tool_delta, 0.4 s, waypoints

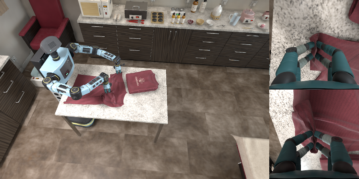R -263 1411 929, 7 99 -11, -5 12 99, 1, tips 19 -11 129, 19 6 128, -19 9 129, -19 -8 129. L -186 1518 1281, 0 100 0, 35 0 -94, 1, tips 19 11 129, 19 -6 127, -19 -7 128, -19 9 128. Base. Camera 1540, 1 83 56, 100 -1 0

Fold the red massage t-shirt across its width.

R493559547502497484499t500516492i500477486m500474484r500526484 L500500500500500500499t500484492i500523486m500525485r500475485 B500500500
